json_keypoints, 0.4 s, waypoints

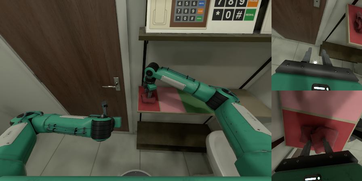R 627 -91 1042, 5 2 -100, -95 -31 -5, 42. L 434 130 1019, 64 0 -77, 0 -100 0, 36. Base. Head 0 42. Camera 139 0 1520, 74 0 -67, 0 -100 0
{"right": {"points": [621.0, -92.9, 1161.9, 656.1, -81.3, 1043.6, 597.3, -100.6, 1040.5]}, "left": {"points": [356.9, 130.5, 1111.4, 433.8, 102.2, 1019.4, 433.9, 157.7, 1019.2]}, "base": [0.0, 0.0, 0.000], "head": [0.001, 0.734]}

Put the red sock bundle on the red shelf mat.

{"right": {"points": [622.5, -92.5, 1148.5, 657.9, -80.9, 1030.3, 599.1, -100.2, 1027.0]}, "left": {"points": [357.0, 130.7, 1111.5, 433.7, 102.3, 1019.4, 433.8, 157.9, 1019.1]}, "base": [0.2, 0.1, 0.000], "head": [0.003, 0.734]}
